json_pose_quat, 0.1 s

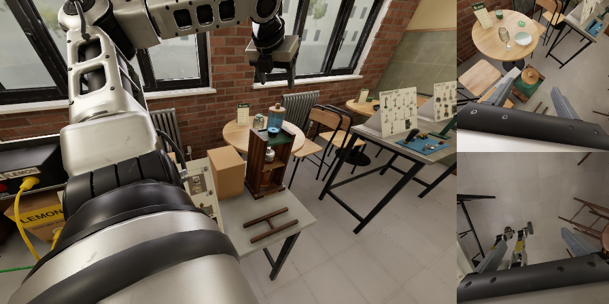R 325 -302 326, 0 0 -100, 0 -100 0, 110. L 450 429 499, 60 24 -77, 37 -93 0, 76. Base. Head 60 35. Camera 84 76 589, 41 71 -58, 87 -50 0
{"right": {"position": [0.325, -0.302, 0.326], "rotation": [0.000, -1.000, 0.000, 0.000], "gripper": 0.110}, "left": {"position": [0.450, 0.429, 0.499], "rotation": [0.066, -0.923, -0.175, -0.336], "gripper": 0.076}, "base": [0.000, 0.000, 0.000], "head": [1.050, 0.618]}

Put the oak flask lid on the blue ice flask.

{"right": {"position": [0.325, -0.301, 0.326]}, "left": {"position": [0.408, 0.405, 0.512], "rotation": [0.065, -0.923, -0.176, -0.335], "gripper": 0.082}, "head": [1.049, 0.618]}
